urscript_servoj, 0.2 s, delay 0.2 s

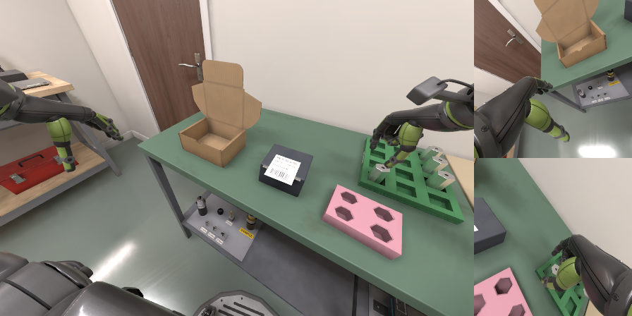R joints 104 56 -74 109 81 -86 43, 484 -222 989, 0 0 -100, 98 17 0, 34, tips 15 13 124, 15 80 125, 7 44 75, -10 40 66, -21 40 60. L joints -16 77 73 125 95 -110 24, 280 423 1004, 0 0 -100, -100 0 0, 96, tips 15 12 123, 21 -106 124, 4 -106 125, -13 -107 122, -28 -104 102. Torso joints 255. Base. Head 17 41. Camera 100 26 1231, 72 22 -66, 29 -96 0
servoj([1.8216, 0.9804, -1.2998, 1.9045, 1.4224, -1.5057, 0.7545]) # right
rq_move(166) # right
set_thumb([0.015, 0.013, 0.124]) # right
set_index([0.015, 0.080, 0.125]) # right
set_middle([0.007, 0.044, 0.075]) # right
set_ring([-0.010, 0.040, 0.066]) # right
set_little([-0.021, 0.040, 0.060]) # right
servoj([-0.2747, 1.3480, 1.2721, 2.1805, 1.6576, -1.9245, 0.4247]) # left
rq_move(0) # left
set_thumb([0.015, 0.012, 0.123]) # left
set_index([0.021, -0.106, 0.124]) # left
set_middle([0.004, -0.106, 0.125]) # left
set_ring([-0.013, -0.107, 0.122]) # left
set_little([-0.028, -0.104, 0.102]) # left
set_torso([0.255])
set_base([0.000, 0.000, 0.0000])
set_head([0.2986, 0.7202])

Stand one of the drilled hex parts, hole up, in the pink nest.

servoj([1.7304, 1.0766, -1.2948, 1.8008, 1.4148, -1.3971, 0.5249]) # right
rq_move(165) # right
set_middle([0.007, 0.044, 0.074]) # right
set_base([0.000, 0.000, 0.0001])
